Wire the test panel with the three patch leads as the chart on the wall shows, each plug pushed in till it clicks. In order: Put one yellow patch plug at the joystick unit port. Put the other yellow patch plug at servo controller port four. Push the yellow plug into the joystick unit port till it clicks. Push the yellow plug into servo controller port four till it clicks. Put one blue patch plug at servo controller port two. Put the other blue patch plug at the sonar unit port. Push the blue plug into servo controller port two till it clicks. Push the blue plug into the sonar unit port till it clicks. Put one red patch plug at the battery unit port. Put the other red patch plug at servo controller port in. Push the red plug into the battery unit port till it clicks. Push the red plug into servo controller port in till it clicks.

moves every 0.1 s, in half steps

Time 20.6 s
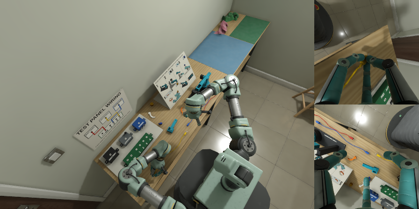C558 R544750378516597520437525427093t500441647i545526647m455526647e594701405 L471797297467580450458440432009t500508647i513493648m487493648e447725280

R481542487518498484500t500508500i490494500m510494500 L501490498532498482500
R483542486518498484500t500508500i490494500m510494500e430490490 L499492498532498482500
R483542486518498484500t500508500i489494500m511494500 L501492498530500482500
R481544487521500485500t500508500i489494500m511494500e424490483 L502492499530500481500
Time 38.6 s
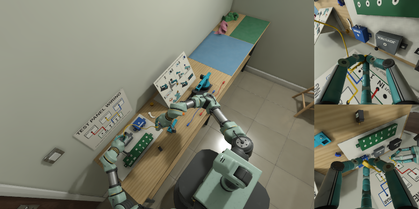C558 R483758366448585494415447491016t500479647i513506649m488506649e568739401 L420774355513562577489579439007t500508646i511492648m490493647e439750245

R482510510501510502500 L483546513502498499500
R482512510500510500500e481526487 L483544513502498499500
R480510510500510500500 L483544513
R481512508500510500500e479522486 L483544513502498499500
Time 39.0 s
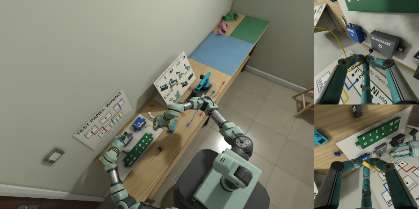C558 R479761368447585498415447497016t500479647i513506649m488506649e565743399 L416782357512561578490579440007t500508646i511492648m490493647e441754248

R485510507500510500500 L486538510502498499500
R489508505 L490528509
R494502502501504502500 L495512506
L501504502
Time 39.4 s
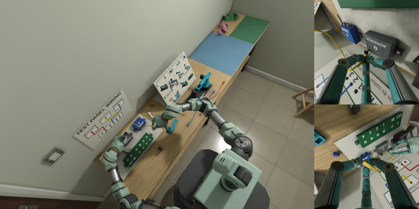C558 R476763370447585500415447501016t500479647i513506649m488506649e563745397 L414789359512560579491580440007t500508646i511492648m490493647e443756252

hold
R502496499
hold
hold
L501500498
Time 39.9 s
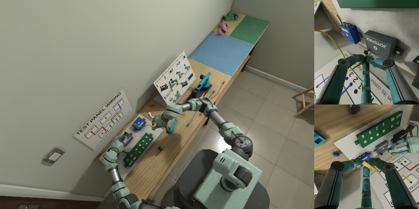C558 R476763370447585500415447501016t500479647i513506649m488506649e563745397 L414789359512560579491580440007t500508646i511492648m490493647e443756252

L501504498
L504508499
L504512499
L504514499
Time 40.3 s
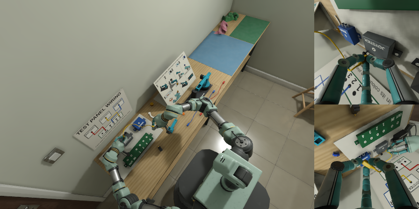C558 R476763370447585500415447501016t500479647i513506649m488506649e563745397 L414791359512560579491580440007t500508646i511492648m490493647e443757252

L502514499
L502510501
L504506501
hold
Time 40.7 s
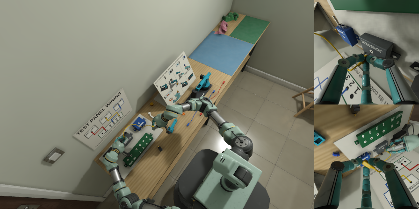C558 R476763370447585500415447501016t500479647i513506649m488506649e563745397 L414793360512560579491580440007t500508646i511492648m490493647e444758253

L504498499
hold
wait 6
L506496498
hold
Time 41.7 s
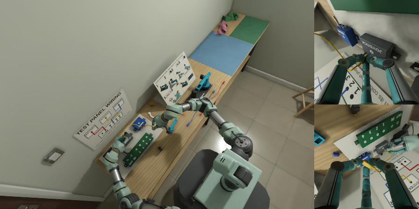C558 R476763370447585500415447501016t500479647i513506649m488506649e563745397 L414793360512560579491580440007t500508646i511492648m490493647e444759253

L506498498
L503500497
L503502497
L503502497
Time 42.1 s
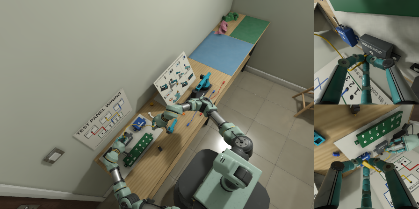C558 R476763370447585500415447501016t500479647i513506649m488506649e563745397 L414794359512560579491580440007t500508646i511492648m490493647e444759252

L504502499
L504502499
L504502499
L502502499
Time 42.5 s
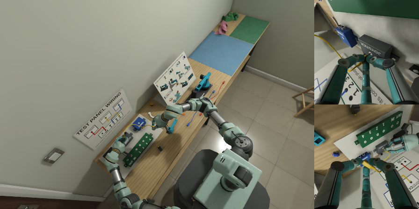C558 R476763370447585500415447501016t500479647i513506649m488506649e563745397 L414795359512560579491580440007t500508646i511492648m490492647e444759252

L504502499
L504502499
hold
L503500497
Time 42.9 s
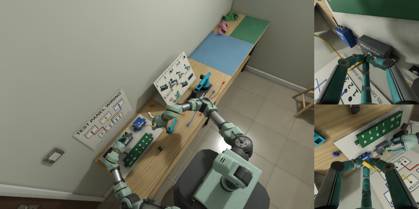C558 R476763370447585500415447501016t500479647i513506649m488506649e563745397 L414795359512560579491580441007t500508646i512492648m490492647e445760253

hold
hold
hold
L502498499496500501500
L502498499494500502500
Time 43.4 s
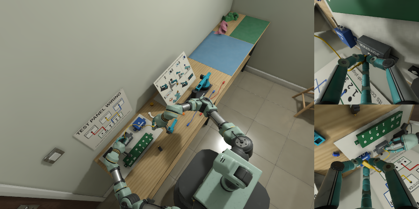C558 R476763370447585501415447501016t500479647i513506649m488506649e563745397 L414796359512561578491579440007t500508646i512492648m490492647e445760252

L502496501488500502500
L504496501484500503500
L502494501482500503500
L502496499482500503500
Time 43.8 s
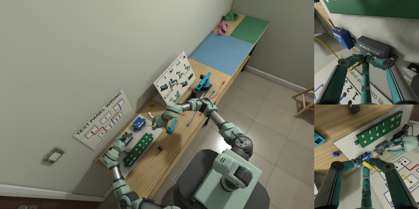C558 R476763370447585500415447501016t500479647i513506649m488506649e563745397 L414795360511568573489573433008t500508646i512492648m490491647e444756255

L502496499482500503500
L503496497480500504500
L502496499482500501500
L502496499482500501500
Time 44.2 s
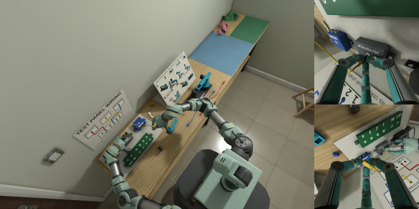C558 R476763370447585501415447501016t500479647i513506649m488506649e563745397 L414795359510576565488565425008t500508646i512492648m490491648e443751258

L502496499482500503500
L504496499480500504500
L504496499480498504500
L504496499480498504500
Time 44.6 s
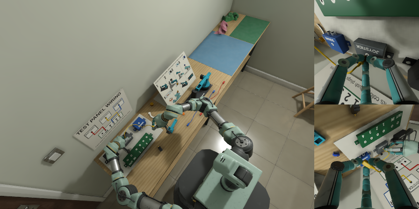C558 R476763370447585500415447501016t500479647i513506649m488506649e563745397 L414795360508583556488556418008t500508646i512492648m490491648e443746263

L502496499482500503500
L502496499482500503500m503506499
L502496499484500503500m505510497
L504496499488500502500i483504492m508513496
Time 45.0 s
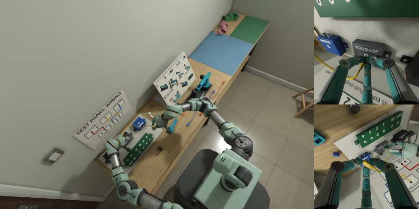C558 R476763370447585500415447501016t500479647i513506649m488506649e563745397 L414795359507588548487548413007t500508646i508492647m486495649e443742269

Li489504495m512509495
Li492504496m513504495
Li494505497m509498497
Li494504497m509502496
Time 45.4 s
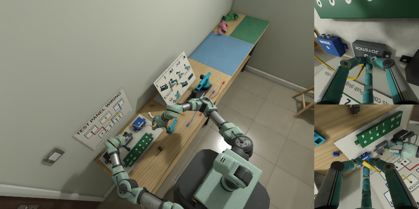C558 R476763370447585500415447501016t500479647i513506649m488506649e563745397 L414795359507589545487545412002t500508646i505494646m490502647e444741270

hold
hold
L499496496
L500496494
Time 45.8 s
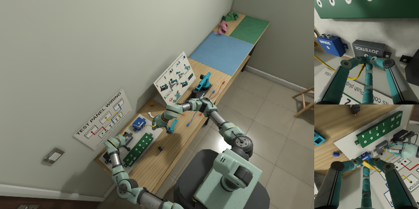C558 R476763370447585500415447501016t500479647i513506649m488506649e563745397 L415795360507589545486545412002t500509646i505494646m490502647e444741270

L501496489
L502496487
L500496487
L501496489
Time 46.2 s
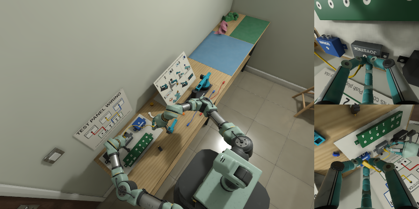C558 R476763370447585500415447501016t500479647i513506649m488506649e563745397 L414795358506589545487545412000t500509646i502495645m490502647e443741268

hold
hold
hold
hold
L501498498t500503500i508499502m500493499
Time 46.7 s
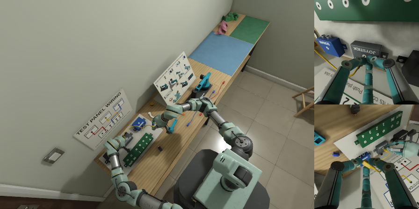C558 R476763370447585500415447501016t500479647i513506649m488506649e563745397 L414795357506589545487546412001t500509646i502495645m490502647e443741267

L499496498t500511500i515495502m493488499
L498496499t500517500i521491501m486485499
L498496501t500516500i517492500m486489500
Li511495500
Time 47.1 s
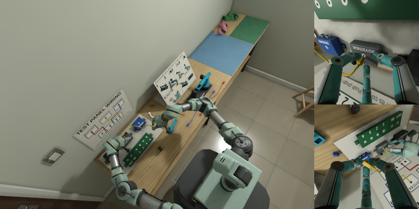C558 R476763370447585500415447501016t500479647i513506649m488506649e563745397 L413795357506589545487546412036t500526646i522487646m478487646e443741268

hold
L501496498
hold
hold
L504496501497502503500
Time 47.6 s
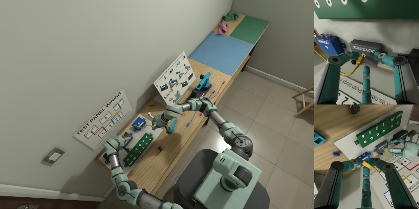C558 R476763370447585500415447501016t500479647i513506649m488506649e563745397 L413795358506589545487546412041t500529646i525486646m475486646e443741268

L506496505494504508500
L505494511489506512500
L506496513486508517500
L507494517482510518500
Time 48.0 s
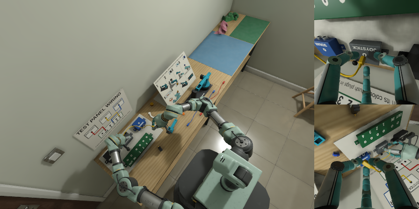C558 R476763370447585500415447501016t500479647i513506649m488506649e563745397 L413795360501592539480538410041t500529646i525486646m475486646e444738272

L509494516483510520500
L509494516482510518500
L508494512485510519500
L505494511486508517500
